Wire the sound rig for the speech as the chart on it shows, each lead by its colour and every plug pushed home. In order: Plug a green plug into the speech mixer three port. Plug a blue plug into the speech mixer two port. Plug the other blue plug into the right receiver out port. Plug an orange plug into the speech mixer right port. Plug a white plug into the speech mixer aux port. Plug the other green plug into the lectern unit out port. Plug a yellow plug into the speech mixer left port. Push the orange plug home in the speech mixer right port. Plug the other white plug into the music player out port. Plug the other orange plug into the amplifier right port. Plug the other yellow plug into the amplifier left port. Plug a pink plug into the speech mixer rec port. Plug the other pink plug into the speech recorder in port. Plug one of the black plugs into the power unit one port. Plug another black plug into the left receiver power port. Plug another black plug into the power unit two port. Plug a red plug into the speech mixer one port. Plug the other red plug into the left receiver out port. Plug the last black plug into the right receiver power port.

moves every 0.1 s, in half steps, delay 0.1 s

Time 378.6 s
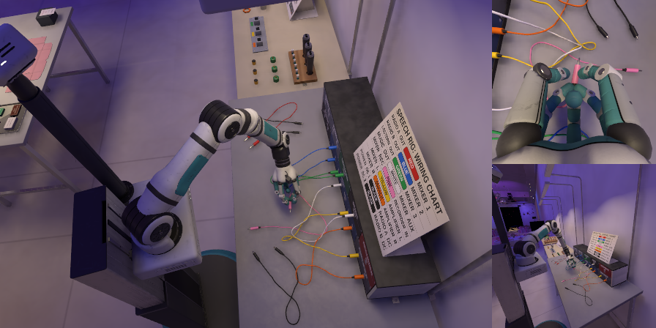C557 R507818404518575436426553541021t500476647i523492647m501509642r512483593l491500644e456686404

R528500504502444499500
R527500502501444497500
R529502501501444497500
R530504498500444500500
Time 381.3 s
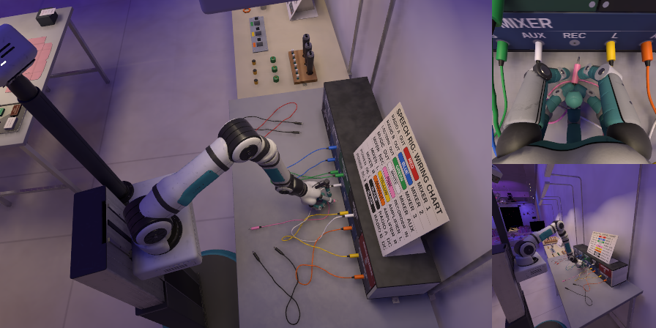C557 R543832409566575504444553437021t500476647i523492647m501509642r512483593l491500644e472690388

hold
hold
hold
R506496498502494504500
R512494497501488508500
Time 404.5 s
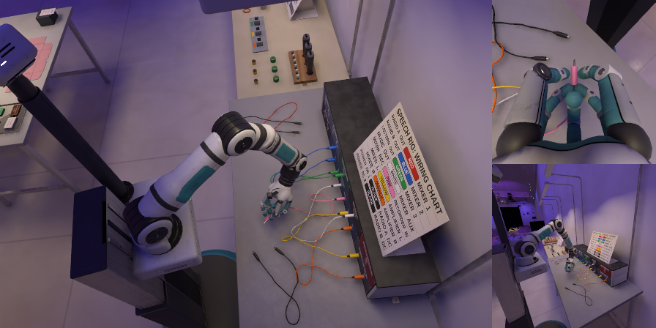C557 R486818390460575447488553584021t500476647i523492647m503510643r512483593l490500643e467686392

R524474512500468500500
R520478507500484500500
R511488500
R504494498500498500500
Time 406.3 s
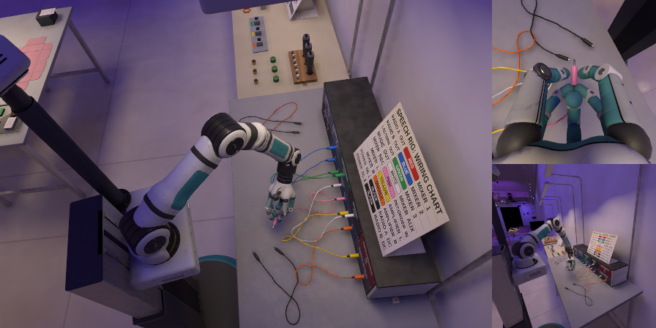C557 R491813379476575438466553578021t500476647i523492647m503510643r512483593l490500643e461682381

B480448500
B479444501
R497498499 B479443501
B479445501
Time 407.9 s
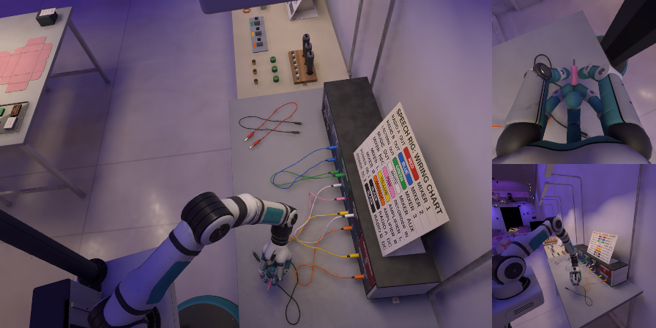C557 R484813325476575438466553577021t500476647i523492647m503510643r512483593l490500643e454682327

hold
R499498498
R504498498
R510496498500498500500
R522496500500492500500
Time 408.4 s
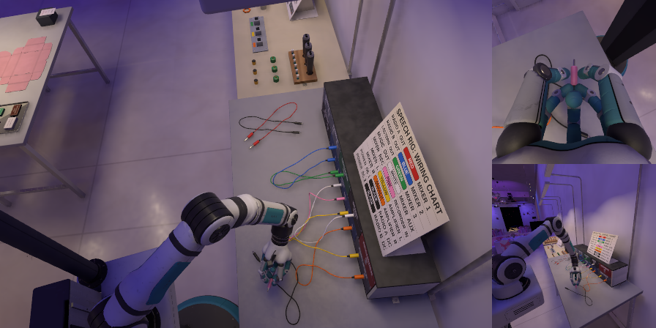C557 R485813325476575438466553577021t500476647i523492647m503510643r512483593l490500643e454682327

R531494502500482500500
R536494504500468500500
R537492506502458499500
R534492503501450497500
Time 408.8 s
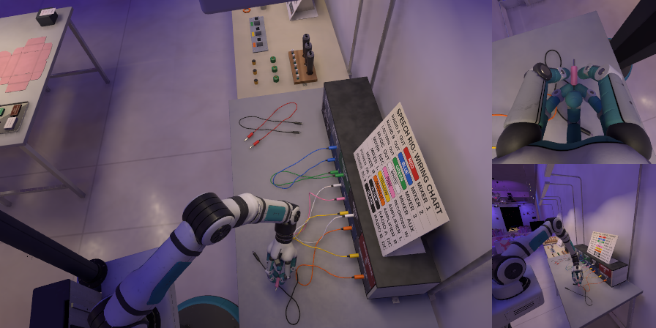C557 R493812326487575435452553570021t500476647i523492647m503510643r512483593l490501643e454683329

R530494500499448498500
R530494500500446500500
R530492500500446500500
R530492498501446497500
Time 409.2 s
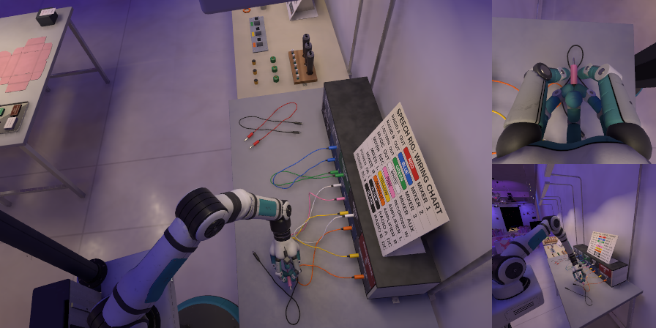C557 R500811327510575434431553549021t500476647i523492647m502509642r512483593l491501642e451680330

R530494500501446497500
R530494500500446500500
R531494502500448500500
R531496502501448497500
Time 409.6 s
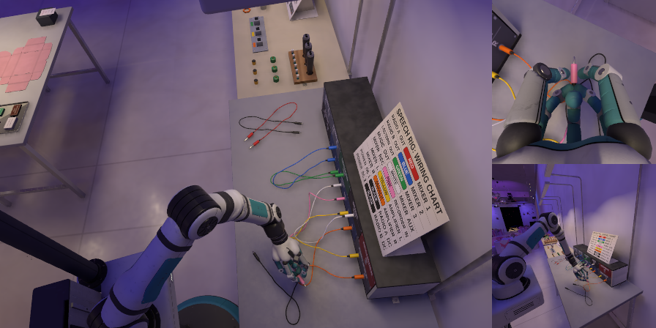C557 R508810328536575444417553517021t500476647i523492647m502509642r512483593l490501642e448675328

R533496501501446497500
R533496501502446499500
R533496501502446499500
R530498500500446500500
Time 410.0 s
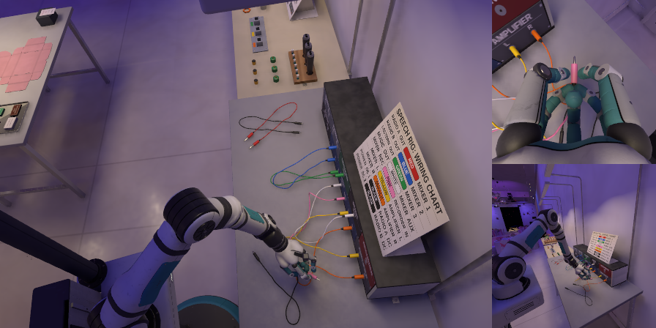C557 R517809329556575464417553483021t500476647i523492647m502509642r512483593l490501642e448670324

R532498499500448500500
R535498501502448499500
R539498501502450499500
R548498506502460499500
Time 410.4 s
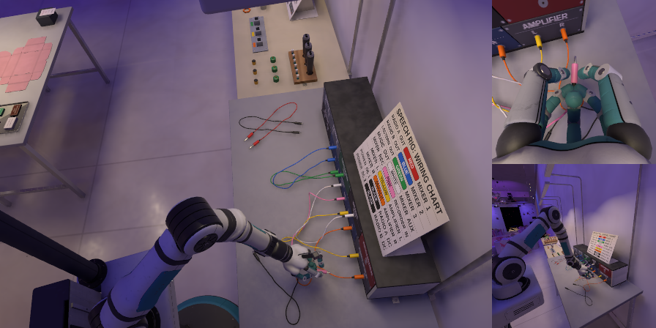C557 R525809331566575491433553448021t500476647i523492647m502509642r512483593l490501642e453668314

R554498510502470499500
R551494513502484499500
R545490514502494499500
R536486513
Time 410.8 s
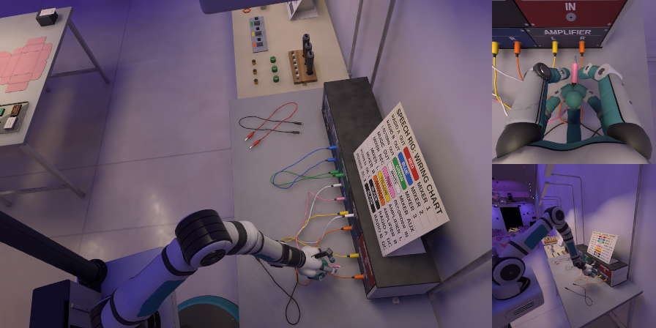C557 R536809335566575504443553437021t500476647i523492647m502509642r512483593l490501642e457670311

R525486509
R512492504
hold
hold
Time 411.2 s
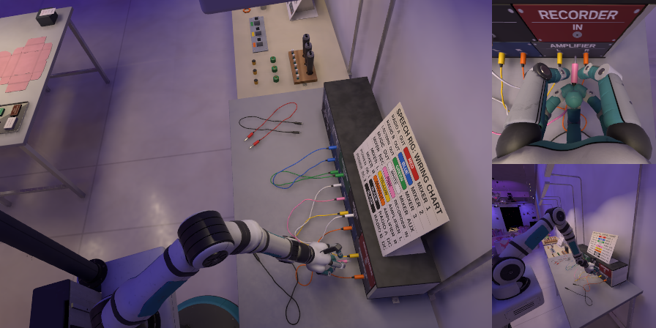C557 R541807337566575505444553437021t500476647i523492647m502509642r512483593l490501642e457671311

hold
hold
hold
hold
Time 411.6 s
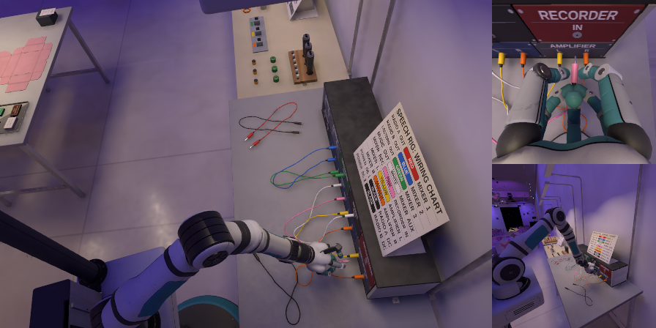C557 R541807337566575505444554437021t500476647i523492647m502509642r512483593l490501642e457671311

hold
hold
hold
R498496501 B500499500
R498496505 B499496500
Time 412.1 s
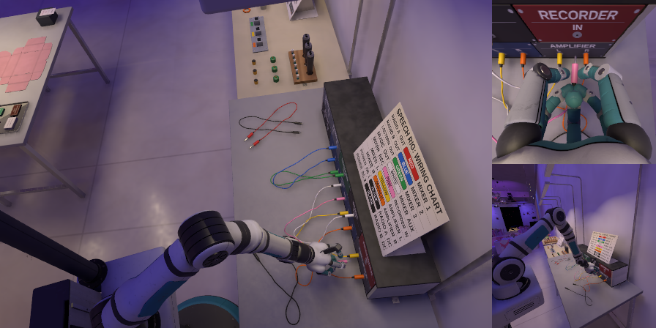C557 R541807337566575505444554437021t500476647i523492647m502509642r512483593l490501642e457671311

R498498512 B499493500
R497498514 B498491500
R498498516 B498490500
R496498512 B499492500
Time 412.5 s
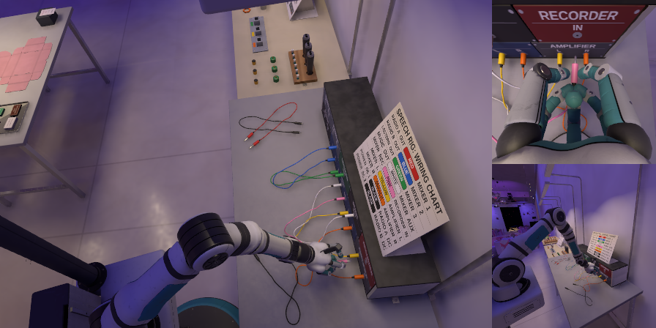C557 R541807336566575505444554437021t500476647i523492647m502509642r512483593l490501642e457671309

R497498508 B499495500
R499498503
hold
hold
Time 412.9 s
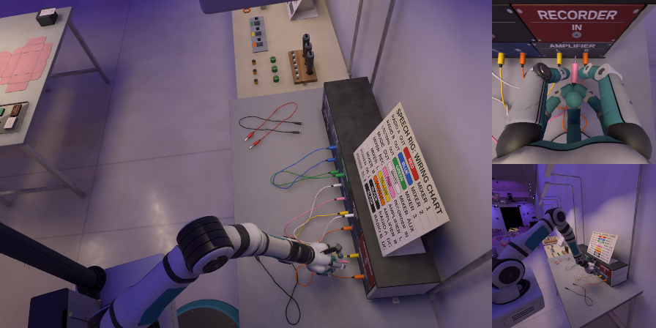C557 R541807336566575505444554437021t500476647i523492647m502509642r512483593l490501642e457671308

hold
hold
R509502496500498506500
R520506496498498512500
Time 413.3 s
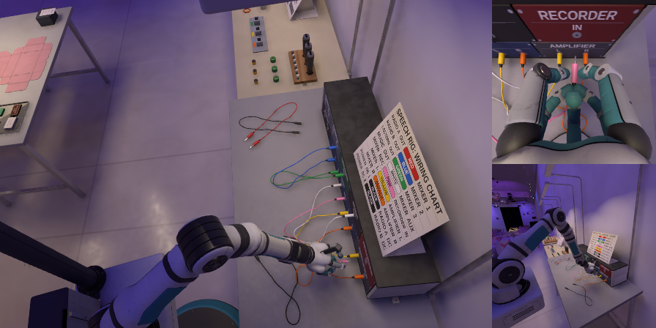C557 R542808336565576505443552437021t500476647i523492647m502509642r512483593l490501642e457672308

R526506494499498513500
R524504496499496513500
R522504495499496513500
R520504496501496513500
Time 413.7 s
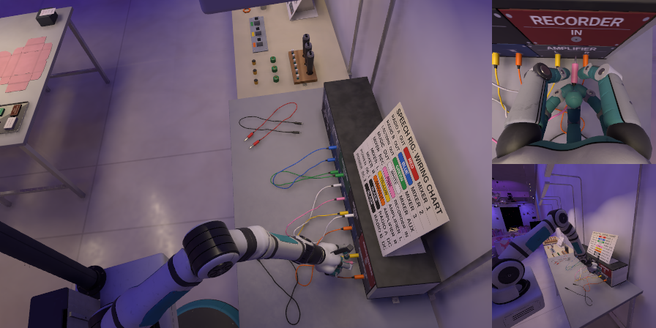C557 R548810336556582505439546435021t500476647i523492647m502509642r512483593l490501642e460674306

R518502497500496511500
R512502497500498506500
R506500498
hold
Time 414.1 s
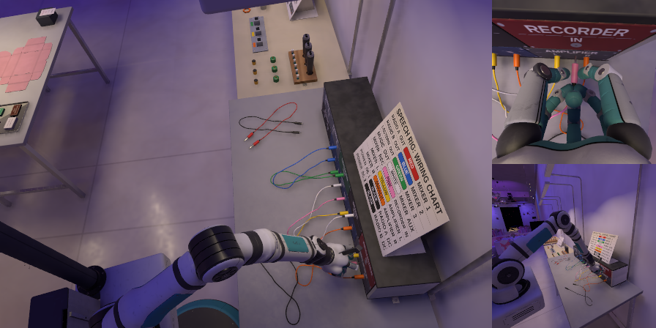C557 R551811336552585507438543434021t500476647i523492647m502509642r512483593l490501642e462676305

hold
R497498497
hold
R492498497
R481498497
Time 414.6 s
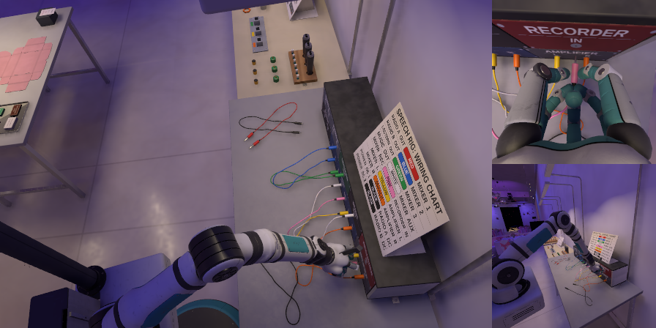C557 R550810336552585507438543434021t500476647i523492647m502509642r512483593l490501642e462676305

R476498499
R473500503
R474500504
R473498503
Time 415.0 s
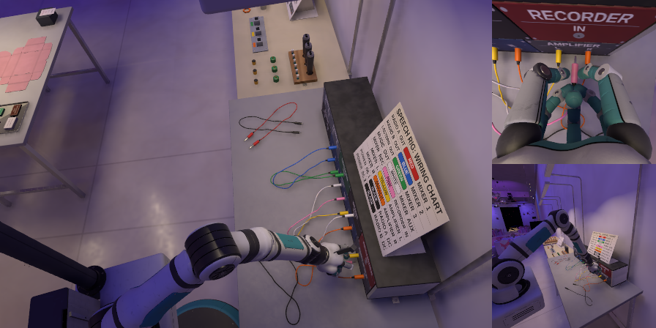C557 R545811337552585507438543434021t500476647i523492647m502509642r512483593l490501642e460674306

R479498502
R483500501
hold
hold
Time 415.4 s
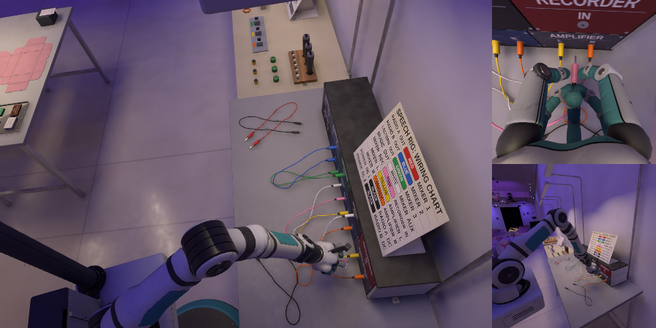C557 R542811338552585507438543434021t500476647i523492647m502509642r512483593l490501642e459673306

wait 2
R497498497
hold
R498498496
R511500495501500502500
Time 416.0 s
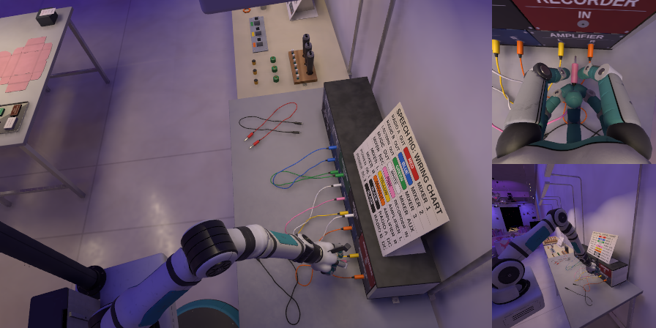C557 R542811338552585507438543434021t500476647i523492647m502509642r512483593l490501642e459673306

R526502494500500504500
R534504492500500504500
R534504492500498504500
R532502493
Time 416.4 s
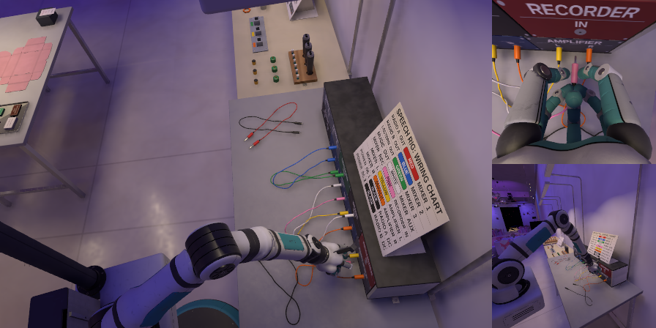C557 R547812337550587506437541434021t500476647i523492647m502509642r512483593l490501642e461675305

R530502494499500503500
R522500495
R514500496
R509498496
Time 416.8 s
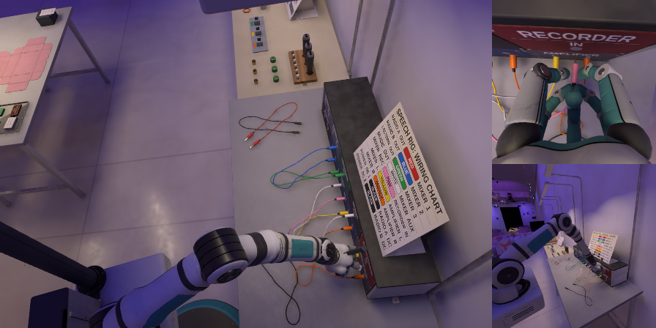C557 R554813336548588506436539433021t500476647i523492647m502509642r512483593l490501642e464680304

R507498497
R506498498
R506498498
R506498498
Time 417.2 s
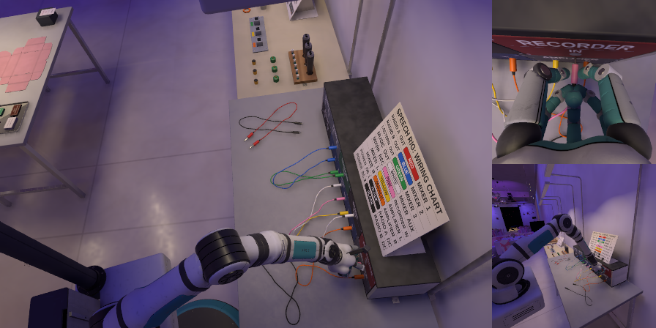C557 R555813336547588506436539433021t500476647i523492647m501511642r512483593l490502642e465680304

Rl510502494
hold
Rm496491494
hold
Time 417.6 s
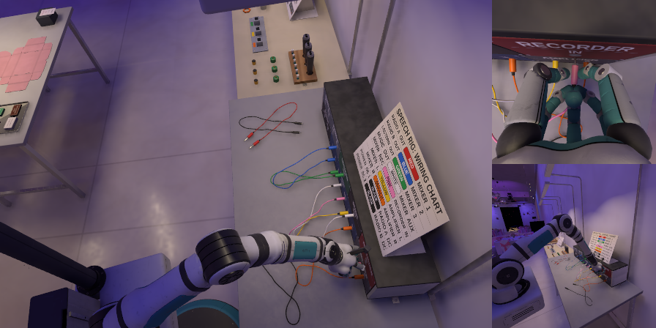C557 R556813336547588506436539433022t500476647i523492647m500511642r512483593l489503642e465681304

R493498499
R481498497
R469498498
R462494503
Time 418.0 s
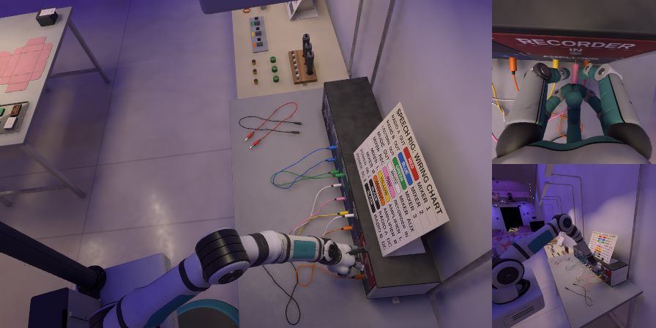C557 R553813336548588506436539433021t500476647i523492647m502509642r512483593l491500642e464679305

R458492504
R460494504
R470496502
R478498500
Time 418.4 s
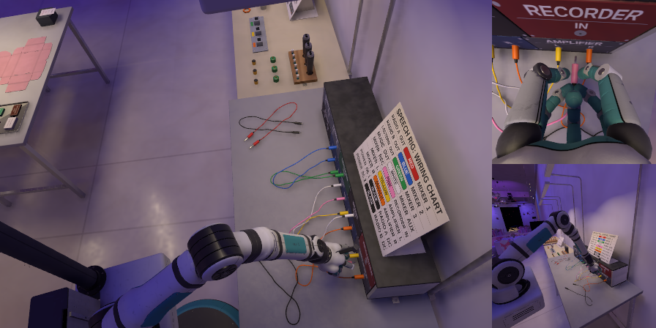C557 R546812337548588506436539433020t500476647i523492647m502509642r512483593l491500642e461676306

R488500498
hold
R497498497
R497498497
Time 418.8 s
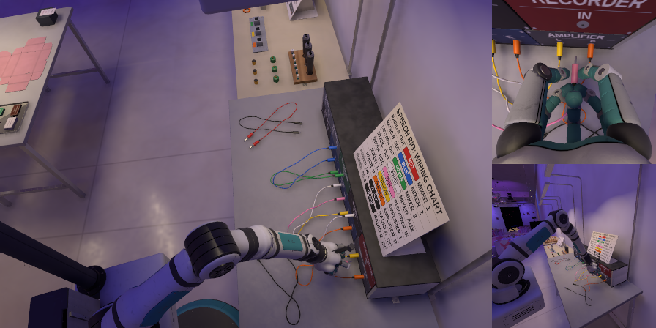C557 R544812337548588506436539433020t500476647i523492647m502509642r512483593l491500642e460675306

hold
hold
R503498497502500499500
R509498496501500497500
R513496495500500496500
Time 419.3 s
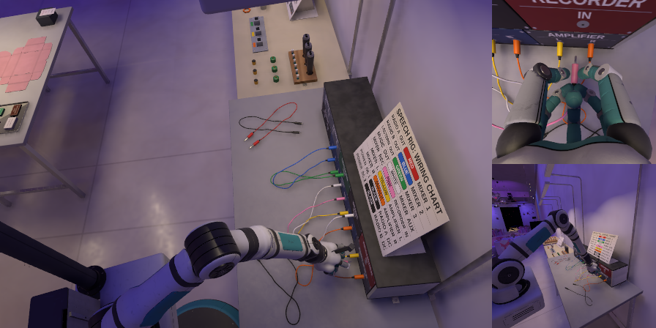C557 R544812337548587506436540434020t500476647i523492647m502509642r512483593l491500642e460675306

R513496495501500493500
R518496492501498493500
R524496490501498491500
R528494490501498491500
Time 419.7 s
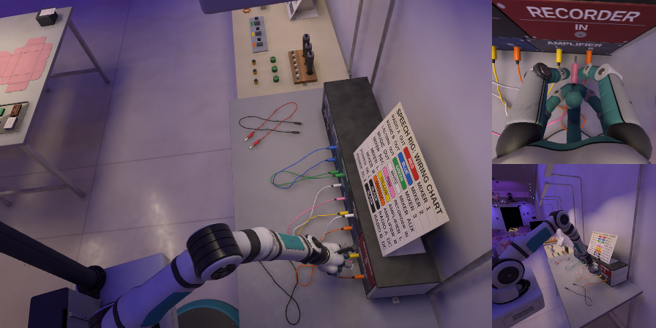C557 R548811337552585507439543433020t500476647i523492647m502509642r512483593l491500642e462676305

R527494493501498491500
R519494494
R512496497501500497500
R508498499
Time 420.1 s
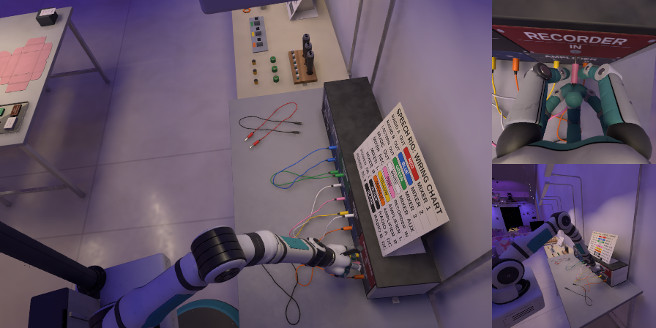C557 R554811335556583508442546433020t500476647i523492647m502509642r512483593l491500642e463678304

R506500498
R506498498
R506496498
hold
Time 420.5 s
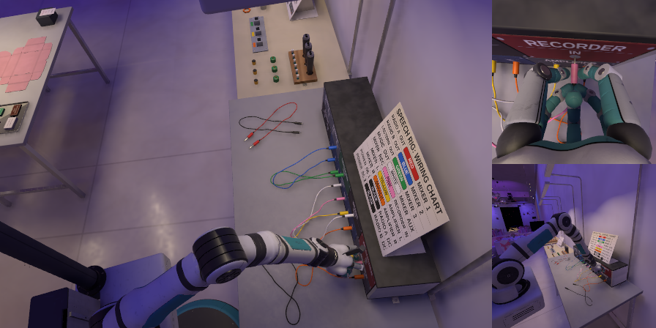C557 R555811336556582508442546433021t500476647i523492647m502509642r512483593l491500642e463679304

hold
hold
R504498498
R508498499
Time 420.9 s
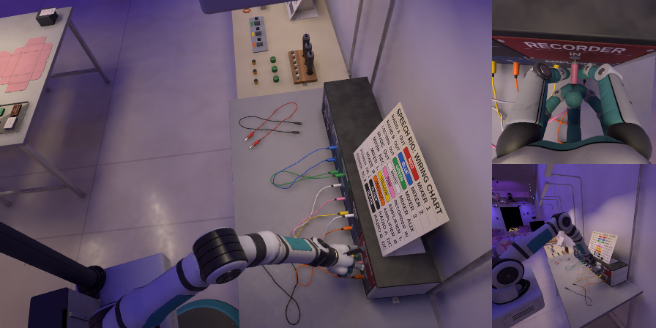C557 R556811336556582508442546433021t500476647i523492647m502510642r512483593l491501642e464679304

R513496499
R514494498
hold
hold
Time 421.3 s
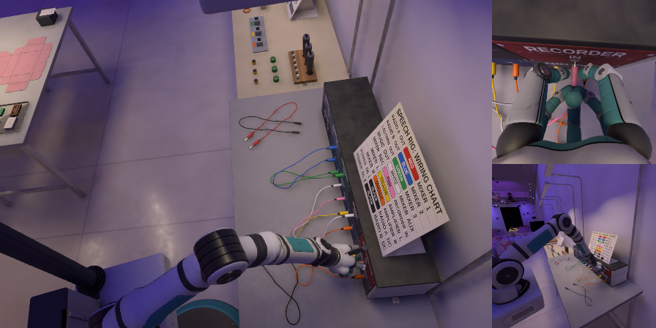C557 R557811336556583508442546433023t500476647i523492647m499513642r512483593l489503643e464680304

R508496499m498489494
hold
Rm504505500l494498500
Rm504504500
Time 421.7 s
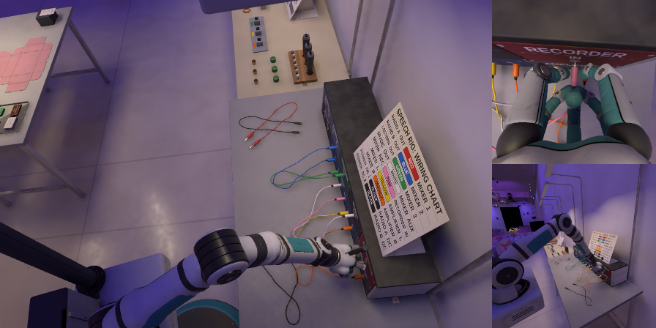C557 R557811336556583508442546433023t500476647i523492647m499513642r512483593l488503643e464680304

Rm505504500l495497500
Rm505504500l495497500
Rm504505500l495496500
Rm503505500l494498500
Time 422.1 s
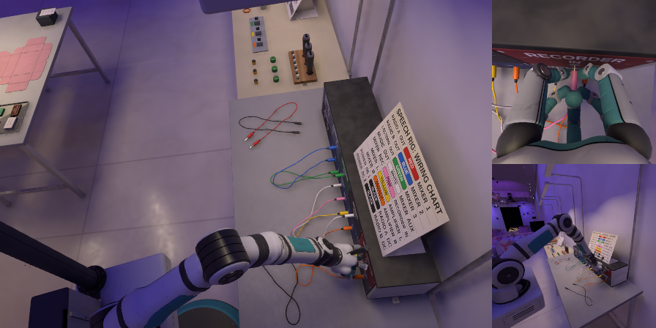C557 R559811336556582508442546433026t500476647i523492647m504518641r512483593l483500642e464680304

Rm505504502l494496501
Rm506500504l497496503
Rm505497503l501496503
Rm503496502
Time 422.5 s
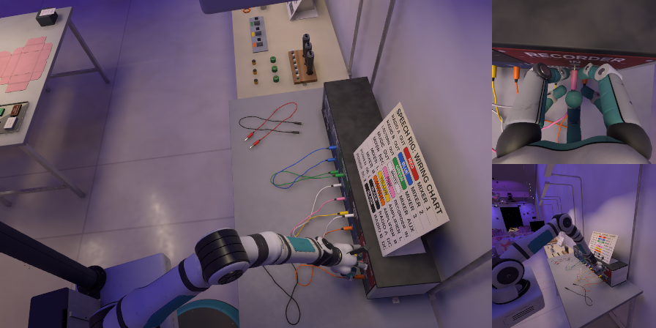C557 R559811336556582508442546433030t500476647i523492647m510521644r512483593l477496644e464680304

Rm502498502l502498502
hold
Rl500499501
hold
R494500496501502497500
R492502497500502496500
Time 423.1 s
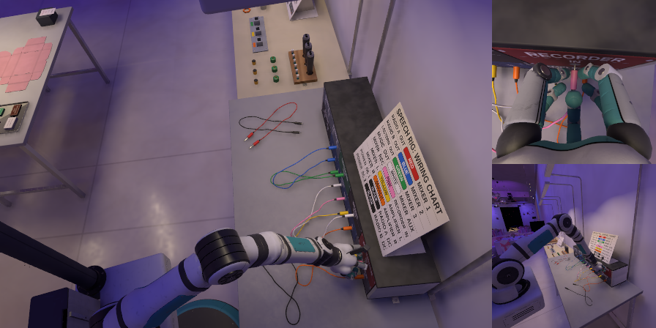C557 R558811336557582508442546433030t500475647i523492647m513519647r512483593l479493646e464680304

R491502499500502496500
R490502498500504496500
R492500497500504494500
R490500498501502493500
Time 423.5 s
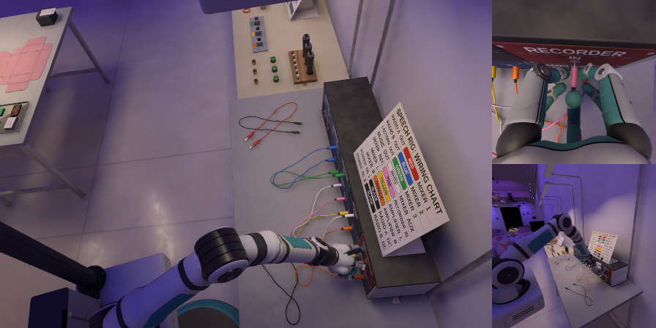C557 R557812336560580506442548434030t500475647i523492647m513519647r512483593l479493646e464680305

R490502498501502493500
R488504498501504493500
R488504496501504491500
R490502496499504492500
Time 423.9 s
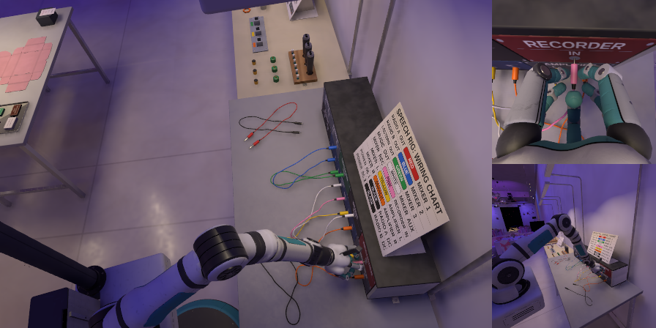C557 R555812336564577505443552436030t500475647i523492647m513519647r512483593l479493646e463680307

R492500497500502496500
hold
hold
hold
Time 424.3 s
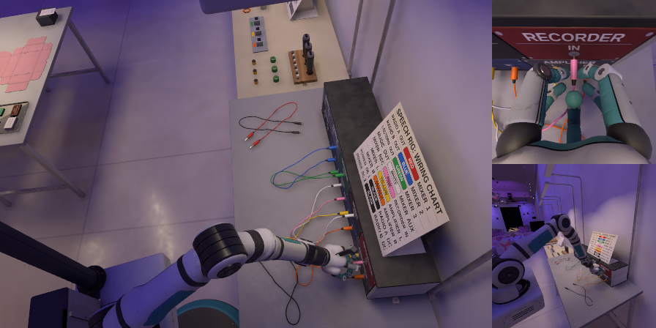C557 R554813336566575505444554437030t500475647i523492647m513519647r512483593l479493646e463680307

R493498499
R488498498
hold
hold
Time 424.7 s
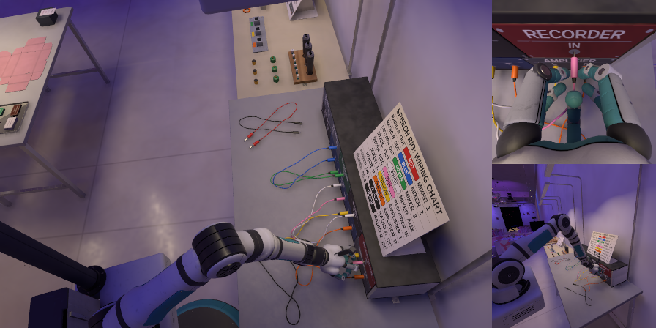C557 R553813336566575505444554437030t500475647i523492647m513519647r512483593l479493646e463680308

hold
Rm497495500l506502500
Rm495492497l509503497
Rm495492497l509503497
Rm494491495l510503495
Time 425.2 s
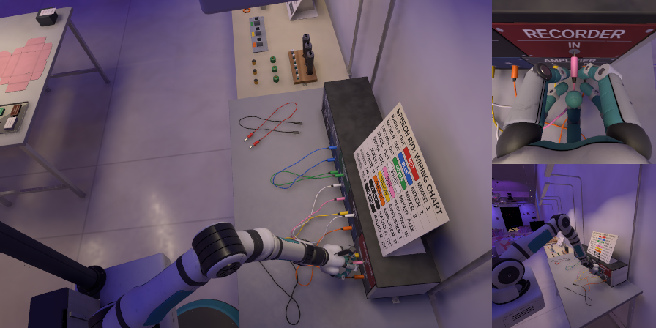C557 R553813336566575505444554437025t500475647i523492647m509513645r512483593l486495645e463680308

Rm494492496l509503496
Rm495492496l509503496
Rm495493496l508503496
Rm495493496l509503496
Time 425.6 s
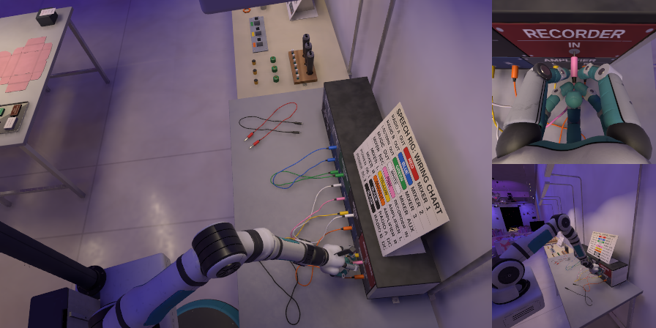C557 R553813336566575505444553437020t500476647i523492647m505506642r512483593l493497642e463680308

Rm494493495l509503495
Rm494492495l509503495
Rm493492494l510504494
hold
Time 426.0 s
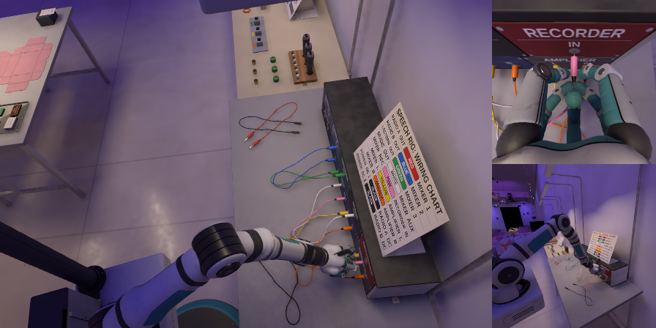C557 R553813336566575505444553437019t500476647i523492647m504505642r512483593l494497643e463680308

Rm493492493l510504493
R507492497l511504493
R514490498
R520490500l511505492
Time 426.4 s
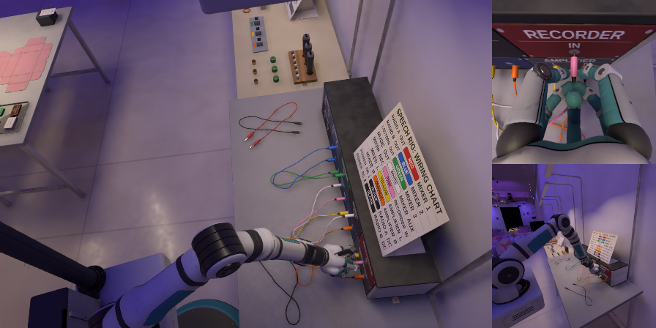C557 R553812336566575505444553437019t500476647i523492647m504505642r512483593l494497643e463680308

R520494500m492491492
R522496500
R525496498m495489491l513501491
R530496498m494488491l513502491
